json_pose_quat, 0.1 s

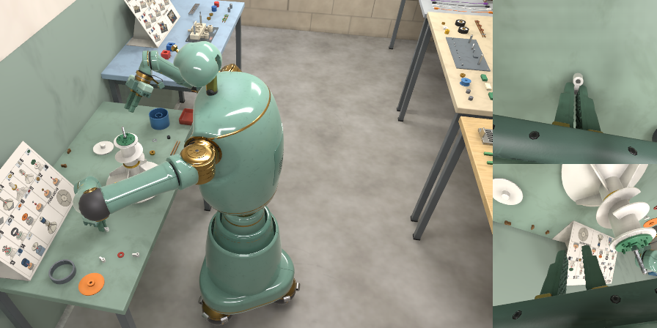R 496 -144 1009, 37 53 -76, -82 57 0, 20. L 492 262 746, 0 0 -100, 3 100 0, 5. Base. Camera -220 1119 1992, 13 -72 -69, -98 -19 0
{"right": {"position": [0.496, -0.144, 1.009], "rotation": [0.304, -0.436, 0.832, 0.160], "gripper": 0.020}, "left": {"position": [0.492, 0.262, 0.746], "rotation": [0.001, 0.014, 1.000, 0.000], "gripper": 0.005}, "base": [0.000, 0.000, 0.000]}

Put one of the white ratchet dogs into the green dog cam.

{"left": {"position": [0.491, 0.262, 0.776], "rotation": [0.000, 0.014, 1.000, 0.000]}}
